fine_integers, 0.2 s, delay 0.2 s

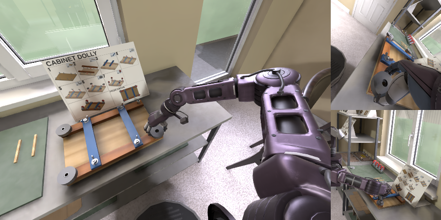R 439 -68 56, 0 0 -100, 1 100 0, 52, tips 13 7 105, 20 72 105, 5 71 105, -8 35 47, -18 35 43. Base. Head -15 49. Camera 127 -22 559, 63 -17 -75, -26 -97 0
43875,-6752,5589,-215,-31375,29,5212,1289,675,10461,2026,7154,10529,529,7139,10505,-812,3506,4704,-1847,3499,4283,0,0,0,-2614,8539

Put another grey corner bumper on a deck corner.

43862,-6738,4811,-219,-31379,31,3741,1373,3122,10115,1897,5834,10420,526,5843,10278,-817,3516,4681,-1823,3505,4292,-17,-22,-6,-2593,8542
